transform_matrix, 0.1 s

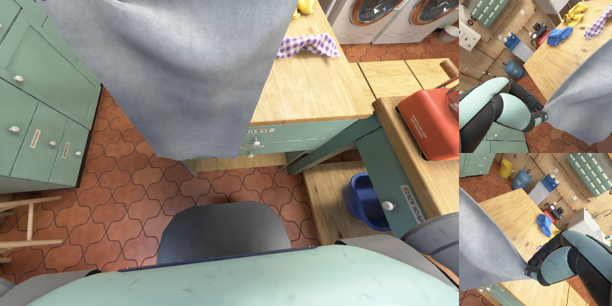R 381 -76 1152, -7 0 -100, 100 0 -7, 0, tips 12 34 103, 14 48 105, 3 46 104. L 382 133 1150, -7 0 -100, -100 -1 7, 0, tips 15 -35 103, 17 -48 105, 3 -47 105. Base. Head -6 54. Camera 196 -7 1220, 34 -6 -94, -10 -100 3
right matrix: -0.003 0.997 -0.074 0.381 1.000 0.003 0.001 -0.076 0.001 -0.074 -0.997 1.152; gripper: 0.000; thumb: 0.012 0.034 0.103; index: 0.014 0.048 0.105; middle: 0.003 0.046 0.104
left matrix: 0.006 -0.998 -0.070 0.382 -1.000 -0.006 -0.005 0.133 0.004 0.070 -0.998 1.150; gripper: 0.000; thumb: 0.015 -0.035 0.103; index: 0.017 -0.048 0.105; middle: 0.003 -0.047 0.105
base: 0.000 0.000 0.000
head: -0.100 0.949

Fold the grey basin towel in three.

right matrix: -0.003 0.997 -0.074 0.382 1.000 0.003 0.001 -0.075 0.001 -0.074 -0.997 1.151; thumb: 0.016 0.055 0.093; index: 0.016 0.033 0.098; middle: 0.004 0.041 0.102
left matrix: 0.005 -0.997 -0.071 0.382 -1.000 -0.005 -0.005 0.133 0.004 0.071 -0.997 1.150; thumb: 0.016 -0.054 0.094; index: 0.016 -0.031 0.098; middle: 0.004 -0.039 0.101
